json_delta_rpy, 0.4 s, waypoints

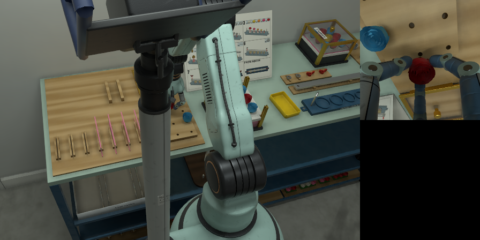R 462 -4 76, 0 0 -100, 72 69 0, 30, tips 0 -21 146, 21 12 146, -20 12 146. Base. Camera -389 317 1030, 60 -26 -75, -32 -94 7

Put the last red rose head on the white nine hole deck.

{"arm": {"position": {"x": -2.7, "y": -29.8, "z": 71.9}, "rotation": {"roll": 0.1, "pitch": 0.0, "yaw": 0.0}, "grip": 0.11, "thumb": {"thumb_x": 0.0, "thumb_y": 10.9, "thumb_z": -4.9}, "index": {"index_x": -14.2, "index_y": -8.1, "index_z": -7.0}, "middle": {"middle_x": 14.8, "middle_y": -7.3, "middle_z": -7.0}}, "base": {"forward": 0.0, "left": -0.1, "turn_left": 0.0}}
